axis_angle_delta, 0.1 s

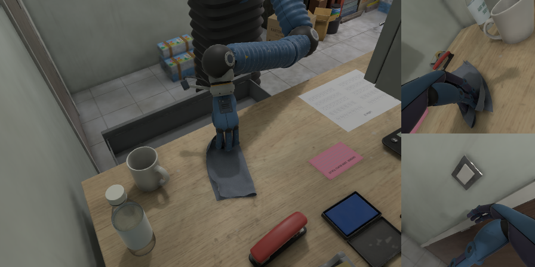R 844 87 517, 0 0 -100, 100 0 0, 116, tips 15 -27 139, 23 111 142, 6 111 142, -11 112 137. L 568 869 170, -1 -3 -100, -35 -94 3, 0, tips 14 -36 143, 25 -45 141, 6 -47 142, -11 -42 138. Camera 849 1355 777, -29 -65 -71, -87 48 -9

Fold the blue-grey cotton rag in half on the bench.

right position: 0.0 0.0 0.0; rotation: 0.73 -0.68 -0.09 0.1
left position: 0.2 0.7 1.9; rotation: 0.10 0.96 -0.26 0.1; thumb: 0.5 -4.4 -1.1; index: -0.8 1.9 -1.1; middle: 0.0 1.4 -0.7; ring: 0.0 0.0 0.0
